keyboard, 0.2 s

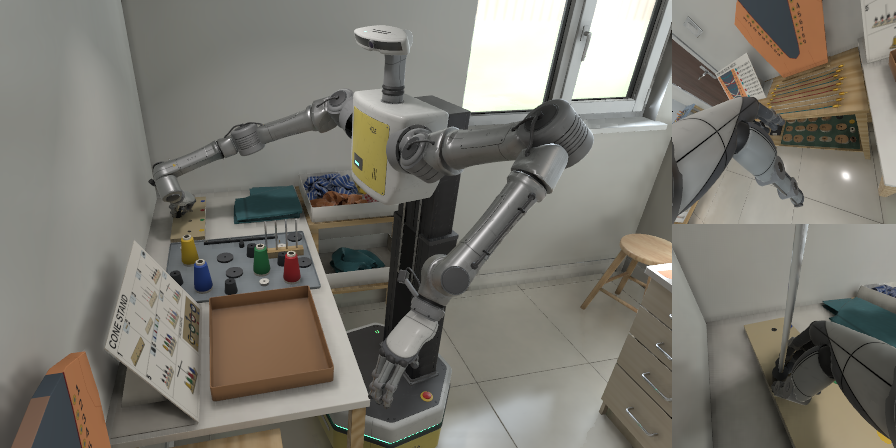R -619 907 1700, -40 88 25, 52 0 85, 22, tips 15 31 134, 25 70 136, 6 68 136, -11 46 60. L 133 734 687, 0 100 0, 67 0 74, 104, tips 9 10 133, 25 -112 135, 6 -113 135, -11 -113 131. Base. Camera 948, 1 49 87, 100 -2 0

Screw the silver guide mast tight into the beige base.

R> r1 w1 q10 thumb 0 -1 0 index 0 1 0 middle -1 2 1 L> s1
